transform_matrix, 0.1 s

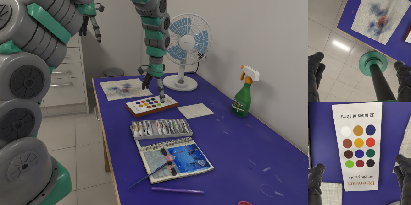R 664 -136 75, 0 0 -100, 36 93 0, 126, tips 0 -75 146, 12 74 147, -12 74 147. L 596 204 279, 0 0 -100, -14 -99 0, 126, tips 0 75 145, 12 -74 147, -12 -74 147. Camera -11 -615 498, 71 50 -50, 60 -80 7
right matrix: -0.933 0.360 -0.001 0.664 0.360 0.933 0.002 -0.136 0.002 0.002 -1.000 0.075; gripper: 0.126; thumb: 0.000 -0.075 0.146; index: 0.012 0.074 0.147; middle: -0.012 0.074 0.147
left matrix: 0.991 -0.136 0.000 0.596 -0.136 -0.991 0.000 0.204 0.000 0.000 -1.000 0.279; gripper: 0.126; thumb: 0.000 0.075 0.145; index: 0.012 -0.074 0.147; middle: -0.012 -0.074 0.147

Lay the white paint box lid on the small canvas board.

right matrix: -0.933 0.360 -0.001 0.663 0.360 0.933 0.002 -0.135 0.001 0.002 -1.000 0.055
